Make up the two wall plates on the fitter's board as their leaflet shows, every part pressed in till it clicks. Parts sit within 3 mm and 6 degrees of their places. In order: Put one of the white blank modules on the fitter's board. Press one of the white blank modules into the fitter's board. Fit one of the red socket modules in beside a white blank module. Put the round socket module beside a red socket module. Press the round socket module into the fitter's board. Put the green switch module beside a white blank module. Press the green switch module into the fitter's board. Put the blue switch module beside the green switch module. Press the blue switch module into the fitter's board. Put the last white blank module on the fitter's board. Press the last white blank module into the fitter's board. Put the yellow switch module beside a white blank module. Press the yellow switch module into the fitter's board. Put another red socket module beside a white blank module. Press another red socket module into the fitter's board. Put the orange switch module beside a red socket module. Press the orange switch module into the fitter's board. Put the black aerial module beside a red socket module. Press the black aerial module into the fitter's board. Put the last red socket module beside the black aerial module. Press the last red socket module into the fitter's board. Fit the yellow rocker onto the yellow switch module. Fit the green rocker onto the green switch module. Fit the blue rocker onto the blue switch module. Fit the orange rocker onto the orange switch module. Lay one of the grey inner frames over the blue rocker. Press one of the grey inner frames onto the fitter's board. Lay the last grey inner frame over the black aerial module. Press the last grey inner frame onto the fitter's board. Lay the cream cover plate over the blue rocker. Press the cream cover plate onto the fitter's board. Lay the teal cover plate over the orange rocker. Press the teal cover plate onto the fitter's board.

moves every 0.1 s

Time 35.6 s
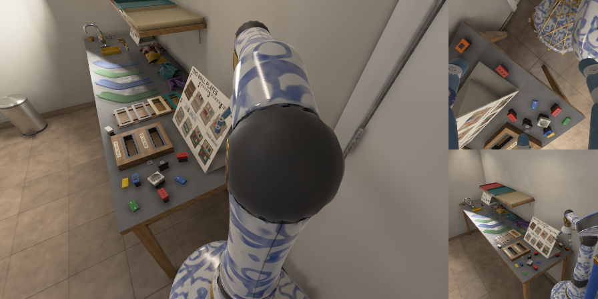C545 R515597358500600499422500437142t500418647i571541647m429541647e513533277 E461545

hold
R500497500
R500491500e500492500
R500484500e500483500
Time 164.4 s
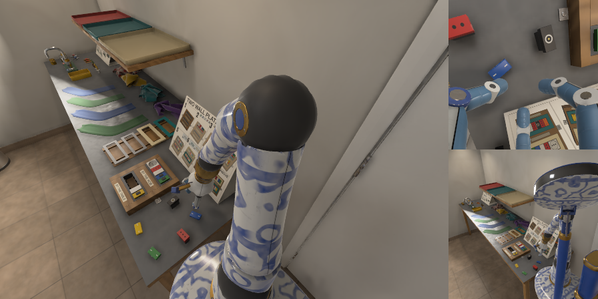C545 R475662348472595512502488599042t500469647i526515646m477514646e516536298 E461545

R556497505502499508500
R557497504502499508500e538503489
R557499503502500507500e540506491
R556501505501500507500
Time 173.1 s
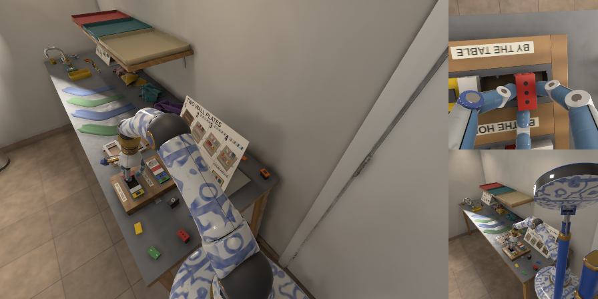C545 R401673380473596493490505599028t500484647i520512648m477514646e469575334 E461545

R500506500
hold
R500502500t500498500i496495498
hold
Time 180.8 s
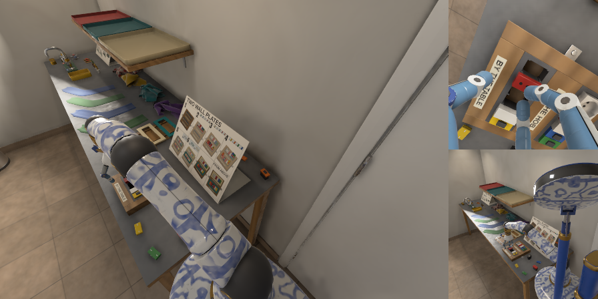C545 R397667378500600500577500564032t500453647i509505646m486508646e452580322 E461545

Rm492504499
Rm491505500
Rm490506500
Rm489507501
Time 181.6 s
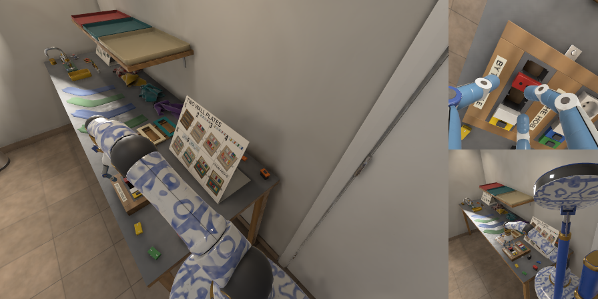C545 R397667378500600500577500564045t500458647i509505646m465520647e452580322 E461545

hold
R511501496501498502500
R524502491502495504500
R537501486503492506500
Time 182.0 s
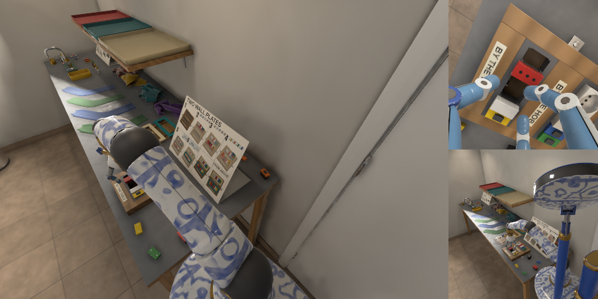C545 R404668375495600502574502567045t500458647i509505646m464520647e456573320 E461545

R544502484503490508500
R548502483504490508500
R551501483504489507500e543464495
R551500485504489506500e545471497
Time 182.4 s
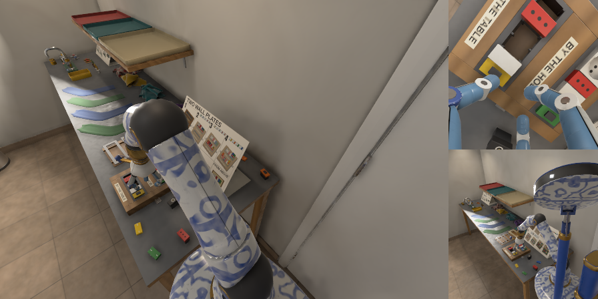C545 R424668368482598507561505579045t500458647i509505646m464520647e473555316 E461545

R552499487504489506500
R552497488504490505500
R553495489504490505500
R553495490505489505500
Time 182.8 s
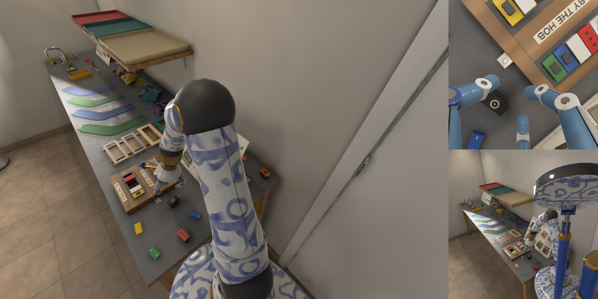C545 R444666364473596511550504587045t500458647i509505646m464520647e493545314 E461545

R552493491505489504500
R551491491505489503500
R551489491506489503500
R550487490507488503500
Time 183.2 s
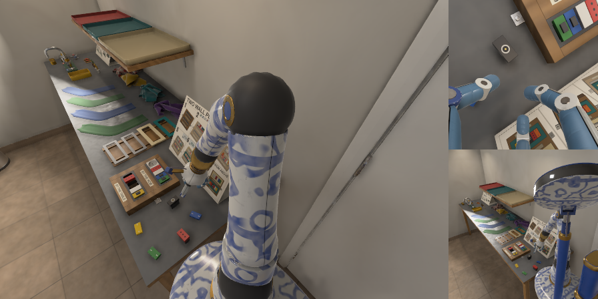C545 R469661359464592516532496595045t500458647i509505646m464520647e512539307 E461545

R549484489507488503500e530491471
R547480490507488503500e516490466
R546476491507488502500
R542472494508488500500
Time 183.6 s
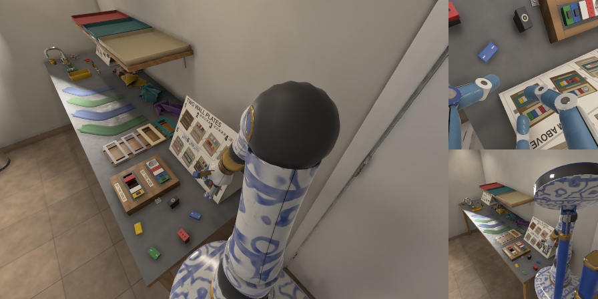C545 R489652355458589520515485598045t500459647i509505646m464520647e519535292 E461545

R540469498507488499500
R539466502506488499500
R539464506505489498500
R538464510504490497500
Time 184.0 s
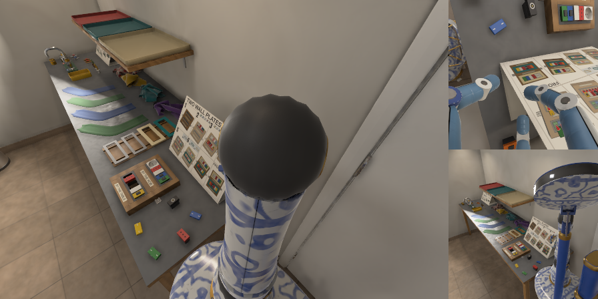C545 R506637356457588522499475597045t500459647i509505646m464520647e512533282 E461545

R537464514503490496500
R536467519502489494500
R536470523502489493500
R537476528501489492500
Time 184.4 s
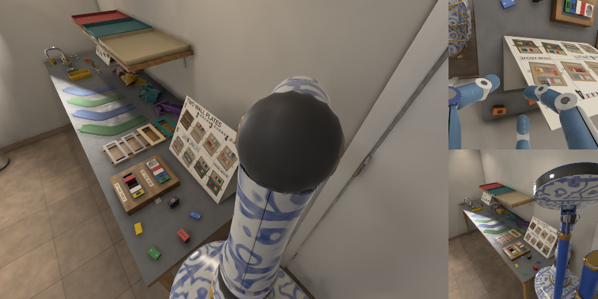C545 R522624365461590518481473594045t500459647i509505646m464520647e516534284 E461545

R536484532500488490500
R531497534500487489500e535510526
R524510533500487488500e533513529
R518524530499487487500
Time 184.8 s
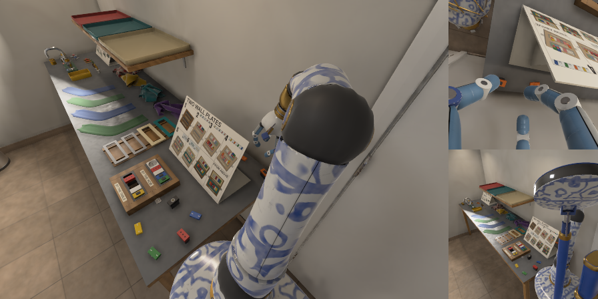C545 R535625378473596511458478588045t500459647i509505646m464520647e530538295 E461545

R510536527499488487500
R505545523499488487500
R502549517499488488500
R499550512499488489500
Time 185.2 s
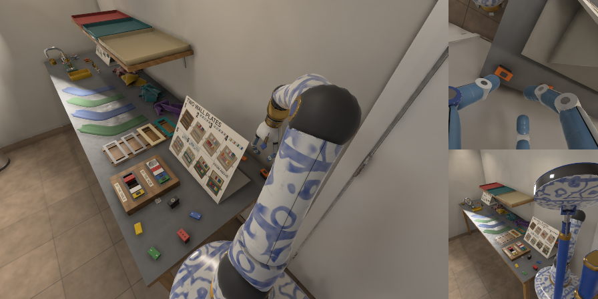C545 R537645386488599505439489578045t500459647i509505646m464520647e537545309 E461545

R499551509499488490500
R500550506500486491500
R504547502500485491500
R509537499500484492500
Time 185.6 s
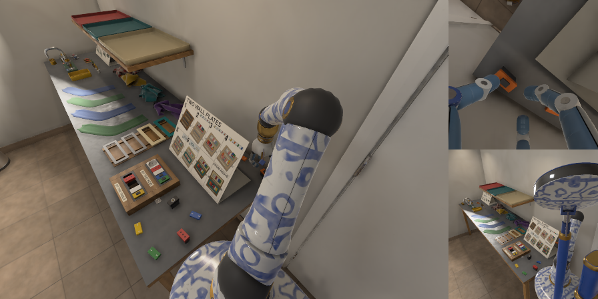C545 R538663388499600503424497565045t500459647i509505646m464520647e539552321 E461545

R512525498500485494500e508511510
R513514498500488496500e508507504
R511508498500492497500
R506504498500496498500
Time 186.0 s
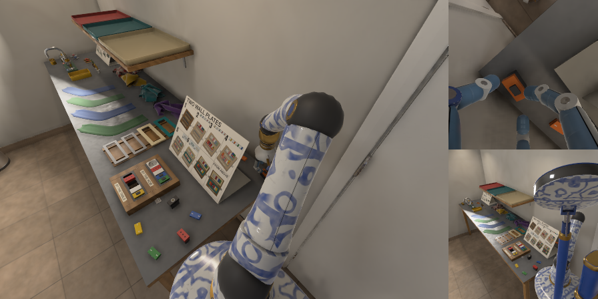C545 R544671387504600503413503549045t500459647i509505646m464520647e542555324 E461545

hold
R500500500500500500500
hold
R500501500
R499507500
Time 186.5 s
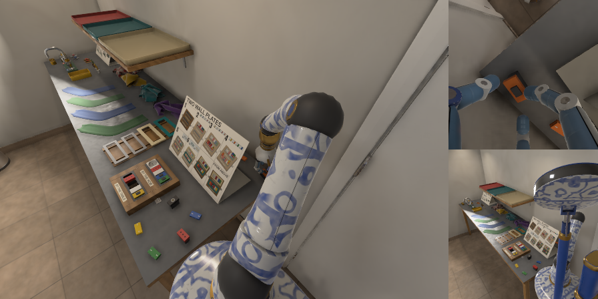C545 R544671387505600503413503549045t500459647i509505646m464520647e542556324 E461545

R499513500
R499515501
R498514500
R499511500
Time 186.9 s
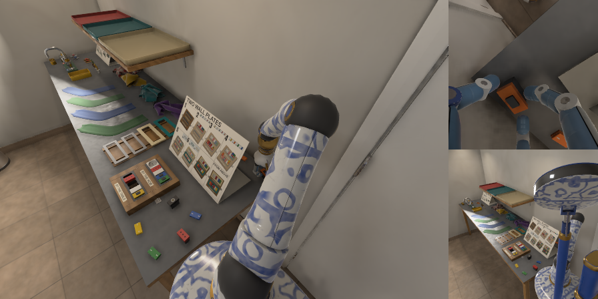C545 R543678387504600502413503549045t500459647i509505646m464520647e542558327 E461545

R500507500
hold
hold
R500500500
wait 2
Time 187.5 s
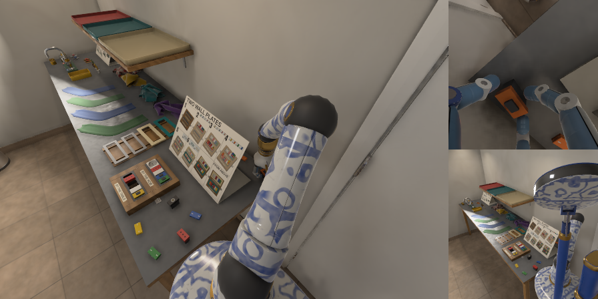C545 R543679387505600503413503549045t500459647i509505646m464520647e542559328 E461545

hold
Rt500506500m505498500
hold
Rt500506500
Rt500506500m504497500
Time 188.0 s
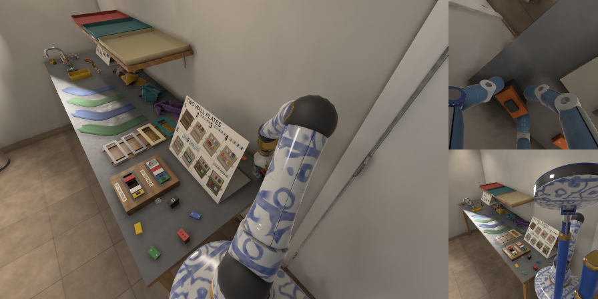C545 R543679387505600503413503549038t500465647i509505646m469518647e542559328 E461545

Rt500506500m504497500
Rt500504500m504497500
Rt500504500m505497499
Rt500505499
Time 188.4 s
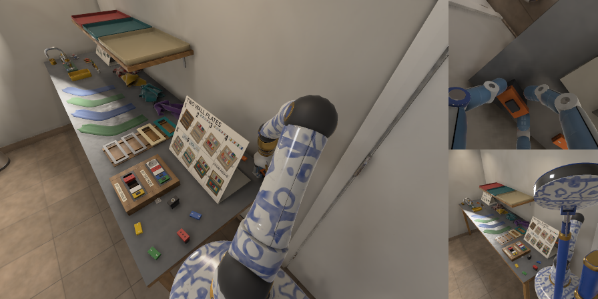C545 R543679387505600503413503549034t500469647i509505646m471517647e542559328 E461545

Rt500506499m506496498
Rt500506498m505495498
Rt500506498m504493498
hold
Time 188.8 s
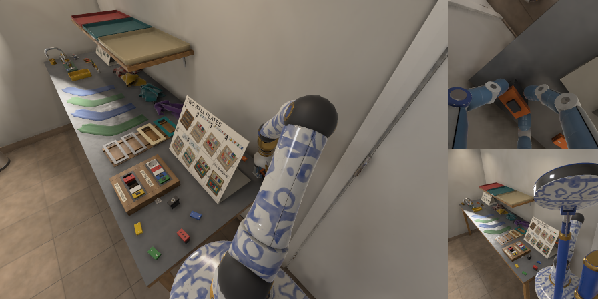C545 R543679387505600503413503549033t500470647i509505646m472518647e542559328 E461545

R500498500
R500492500
R500485500
R500483500
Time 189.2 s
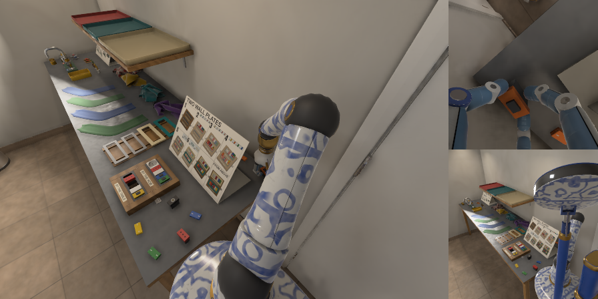C545 R543675387505600503413503549033t500470647i509505646m471518647e542558326 E461545

R500484500
R500491500
R500497500
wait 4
R499500500
hold
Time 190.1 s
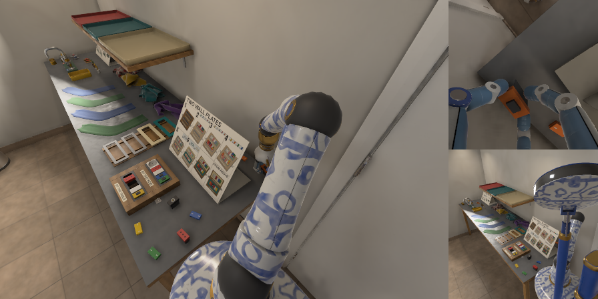C545 R543672387505600503413503549033t500470647i509505646m471518647e541556324 E461545

R500500499
hold
R500500500
R500499499500500501500
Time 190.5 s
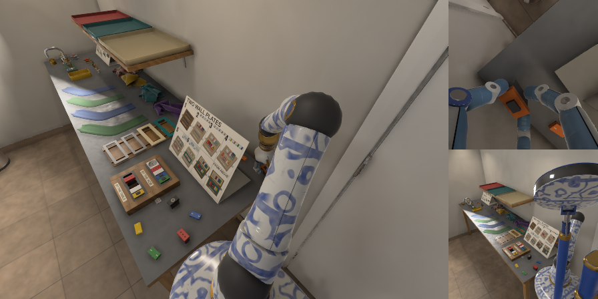C545 R543672387504600503413503549033t500470647i509505646m471518647e541556324 E461545

R501496494500502504500
R501492487501504507500
R500487478502505511500
R498482470502505514500
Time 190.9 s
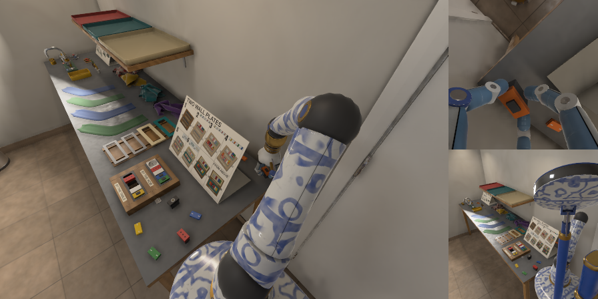C545 R543668380492600505417491554033t500470647i509505646m471518647e545553317 E461545

R493480463503502515500
R487480460504498515500
R479481460506493513500e506485454
R473483462507488510500
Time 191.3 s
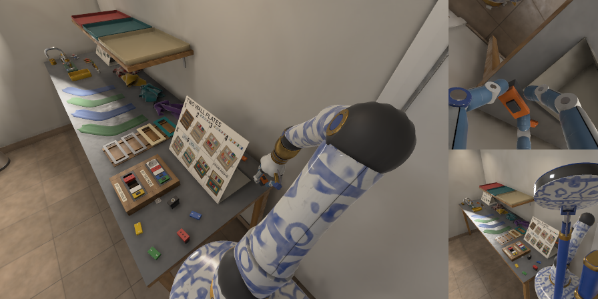C545 R535659363473596512417471548033t500470647i509505646m471518647e548545298 E461545

R468486467507486507500
R465488474508485504500
R463490480508484502500
R461492484507483500500
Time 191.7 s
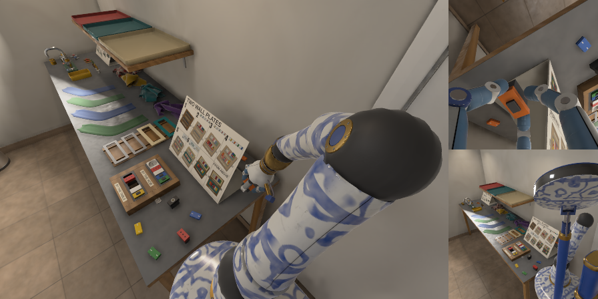C545 R520654353467593516410463524033t500470647i509505646m471518647e541539285 E461545

R458494489507483499500
R456496493507483498500
R454496497506483497500
R453497501506483497500
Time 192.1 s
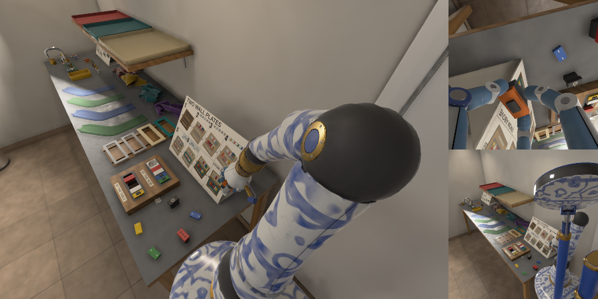C545 R501652350467593517406467498033t500470647i509505646m471518647e533536283 E461545

R451498504506483496500
R450499507505483496500
R450499510504483495500
R451500512504483495500
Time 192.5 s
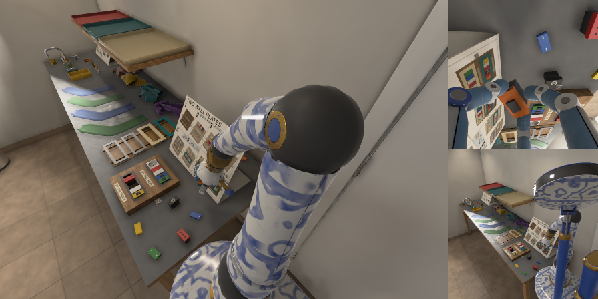C545 R480652354471594515407476472033t500470647i509505646m471518647e524535290 E461545

R451501512504484495500
R451502514504485495500
R451503515503485495500
R450504516503484495500
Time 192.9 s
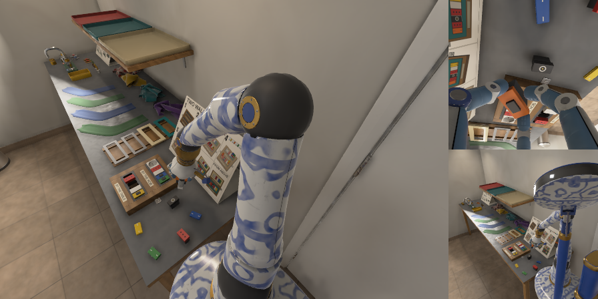C545 R458654360475596512415485449033t500470647i509505646m471518647e518539305 E461545

R450505516503484494500
R451505516502485494500
R451506517502485494500
R451507517502485494500
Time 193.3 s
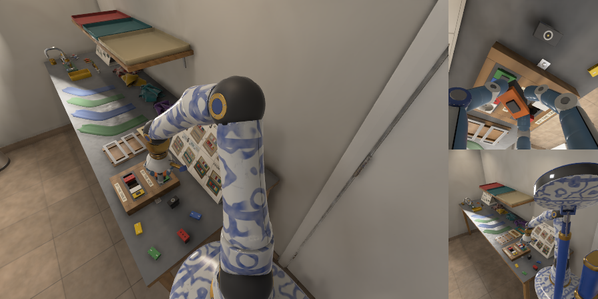C545 R437657367482598509429494430033t500470647i509505646m471518647e506547322 E461545

R452509517501485494500
R452510517501485495500
R452511518501485495500
R452511518501485495500
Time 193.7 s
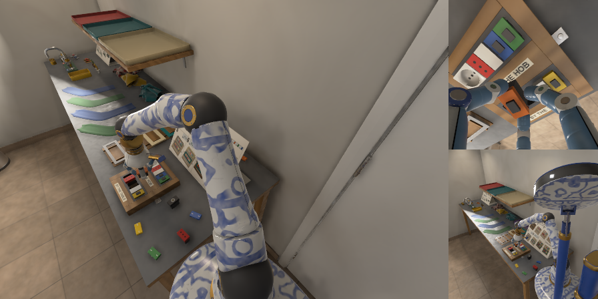C545 R416661374489599506446499416033t500470647i509505646m471518647e490562335 E461545

R455511517500485495500
R458511516500486495500
R466510513500489496500
R475508510500492498500
